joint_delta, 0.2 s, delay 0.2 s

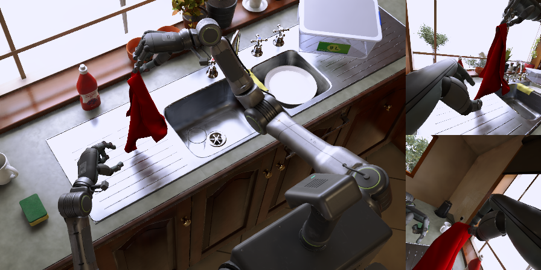R joints 73 11 71 69 -74 -28, 788 66 571, 22 60 -77, 26 72 64, 0, tips 16 46 148, 20 61 149, 8 53 75, -12 52 66, -26 50 60. L joints 27 34 107 71 -57 25, 691 222 335, 17 -79 -59, -92 9 -39, 26, tips 18 -25 148, 18 -86 149, 7 -52 89, -12 -48 79, -26 -46 71. Torso joints 746. Camera -178 517 1675, 47 -35 -81, -56 -83 4

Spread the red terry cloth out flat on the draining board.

Rt508540480i509461477m500500500r500500500l500500500 L459382595281487750499t500499500i500500499m500500500r499500500l500500500
